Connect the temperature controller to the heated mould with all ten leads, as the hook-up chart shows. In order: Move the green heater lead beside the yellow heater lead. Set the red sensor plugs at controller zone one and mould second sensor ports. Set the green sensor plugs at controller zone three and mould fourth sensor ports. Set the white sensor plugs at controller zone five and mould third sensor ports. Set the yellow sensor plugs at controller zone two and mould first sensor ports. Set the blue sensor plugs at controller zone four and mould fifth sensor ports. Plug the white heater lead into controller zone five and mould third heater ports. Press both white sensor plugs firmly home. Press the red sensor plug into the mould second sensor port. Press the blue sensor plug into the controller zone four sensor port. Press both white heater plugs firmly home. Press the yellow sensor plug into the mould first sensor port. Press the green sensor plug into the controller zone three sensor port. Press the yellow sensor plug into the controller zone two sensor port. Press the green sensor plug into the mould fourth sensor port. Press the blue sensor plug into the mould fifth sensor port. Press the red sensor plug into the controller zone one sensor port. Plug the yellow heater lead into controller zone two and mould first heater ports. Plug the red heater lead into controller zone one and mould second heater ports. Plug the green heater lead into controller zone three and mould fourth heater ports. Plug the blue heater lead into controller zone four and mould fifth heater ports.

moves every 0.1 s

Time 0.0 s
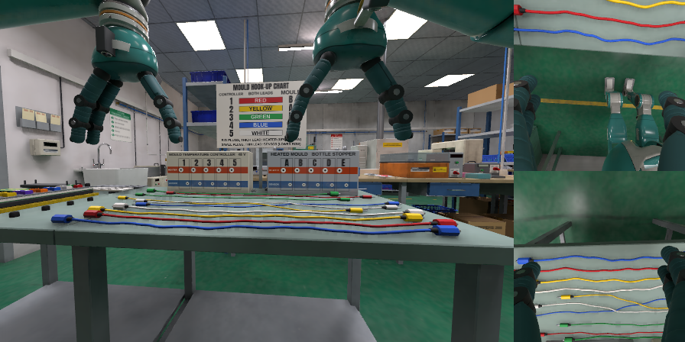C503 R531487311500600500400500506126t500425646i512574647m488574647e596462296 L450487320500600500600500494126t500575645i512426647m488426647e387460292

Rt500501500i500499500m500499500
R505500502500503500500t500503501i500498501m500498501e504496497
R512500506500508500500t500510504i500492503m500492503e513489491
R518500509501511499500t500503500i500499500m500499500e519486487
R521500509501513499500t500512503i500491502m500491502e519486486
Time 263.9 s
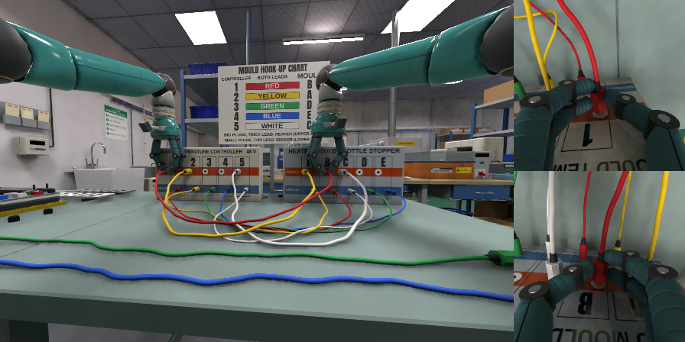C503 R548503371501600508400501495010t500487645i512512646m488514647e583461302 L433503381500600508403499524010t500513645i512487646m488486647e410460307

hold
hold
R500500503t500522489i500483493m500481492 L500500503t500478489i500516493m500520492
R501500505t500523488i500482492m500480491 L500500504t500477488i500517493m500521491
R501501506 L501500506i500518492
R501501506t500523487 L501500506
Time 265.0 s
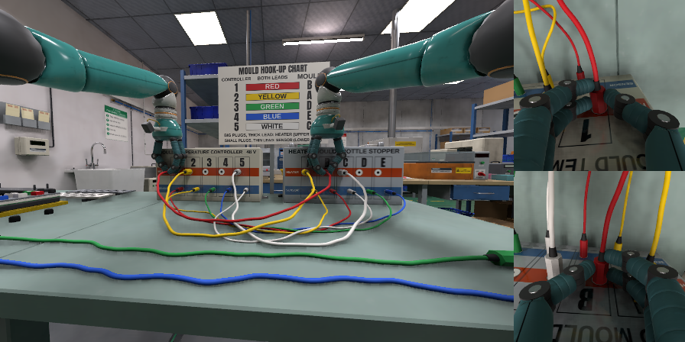C503 R549503373501600507400501495009t500488644i512513646m488514647e580461304 L433503383500600507403499524009t500513645i512487646m488486647e414460309

hold
hold
R501500506t500520489i500483492m500482492 L501500505t500479489i500516493m500520491
R500500504t500515494i500487495m500486495e501495500 L501500504t500485493i500511496m500515494
Rt500510496i500491497m500490497 L500500503t500489495i500508497m500511496e498496500
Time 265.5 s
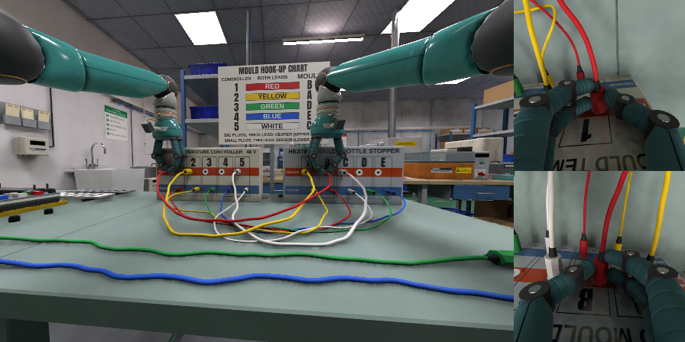C503 R549503373501600507400501495009t500487644i512513646m488514647e581460303 L433503383500600507403498524009t500513645i512487646m488486647e413460309

R501500503t500508497i500493497m500492497 Lt500492497i500506498m500509497
Rt500506498i500495498m500493498 Lt500494498i500504499m500508498
Rt500505498i500496498m500494498 Lt500496499i500504499m500507498
Rt500504499i500496499m500495498 Lt500496499i500503499m500506498
Rt500503499i500497499m500496498 Lt500497499i500503499
Rt500502499 Lt500498499i500502499m500505498
R501501502i500497499m500496499 L501501502
R501500501 L501500501
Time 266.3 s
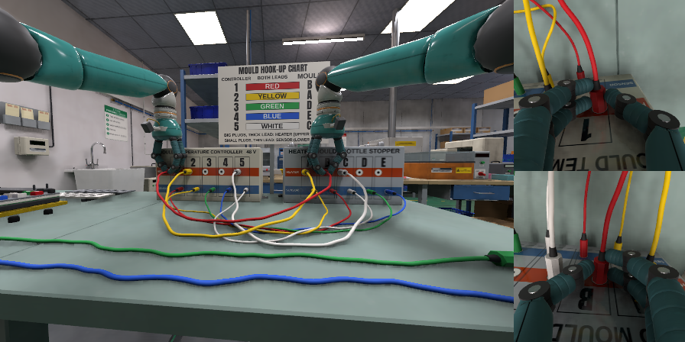C503 R549503373501600508400501495012t500486645i512514647m488516647e581459303 L433503383500600508403498524012t500514645i512486646m488485647e413460308

R501500500i500498499 L500500500m500504499
R500501500t500502500m500496499 Lt500498499i500501500
R500501500 L500500500
Rt500501500
Rm500497499
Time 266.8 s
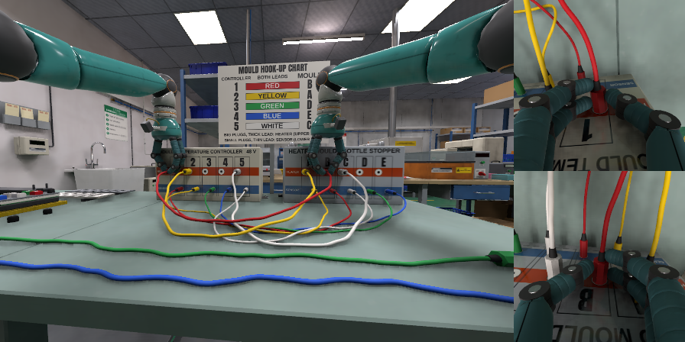C503 R549503372501600508400501495012t500486646i512514647m488516647e582459302 L433503382501600508403499524012t500515645i512486647m488485647e412460308

hold
Rm500498499 Lt500498500m500503499
Rt500501500i500499500m500499500 Lt500499500i500501500m500501500
Rt500499500i500501500m500501500 Lt500501500i500499500m500499500
Rt500498500i500502500m500502500 Lt500502500i500498500m500498500
Rt500496500i500504500m500504500 Lt500504500i500496500m500496500
Rt500495500i500505500m500505500 Lt500505500i500495500m500495500
Rt500494500i500506500 Lt500505500i500495500m500495500
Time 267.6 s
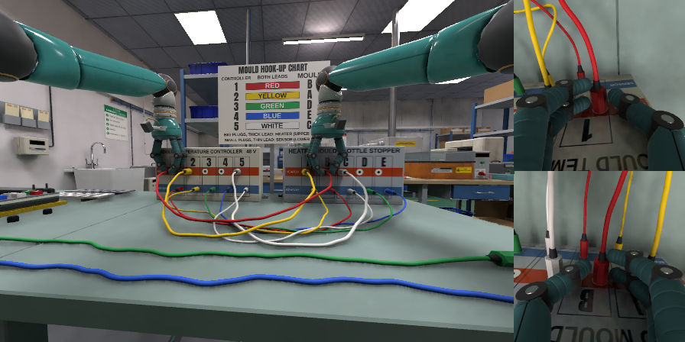C503 R549503372501600508400501495020t500482646i512517647m488519647e582460302 L433503382500600508403499523020t500519646i512482647m488481648e412460308

Ri500504500 Lm500497499
Ri500502500
Rm500500499 Lm500500499
hold
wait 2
R500496499 L500496499
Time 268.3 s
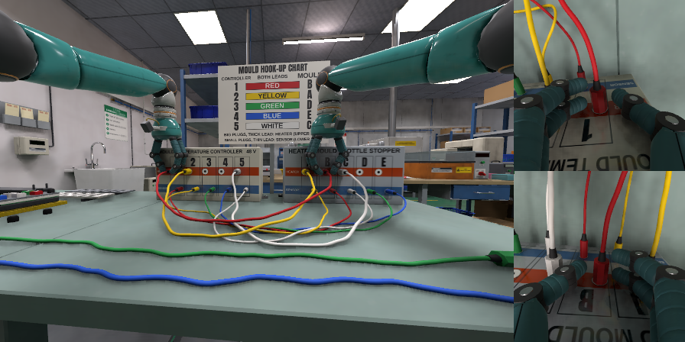C503 R549503372501600508400501495026t500478646i512521647m488521646e582460302 L433503382500600508403499524026t500522646i512479647m488479647e412460308

R500492497 L500492497
R499490496 L499489495
R499489495 L499490494
R499488492500504500500 L499491492500496500500
R499488488500508500500 L500491490500492500500
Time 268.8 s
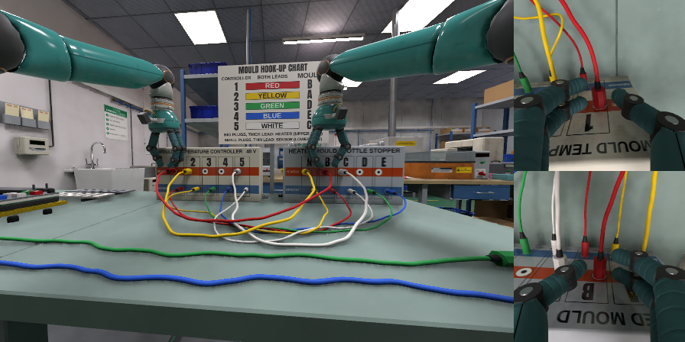C503 R548497369501600508400501499027t500478646i512521647m488521646e584457301 L432498379500600508402498519026t500522646i512479647m488479647e409458306

R499489485500511500500 L500493487500488500500
R499492483500513500500 L499495484500485499500
R500496482500514500500 L497498482500485499500
R501498481499514500500 L494500481499485500500
R504500479499514500500 L492501479499485500500
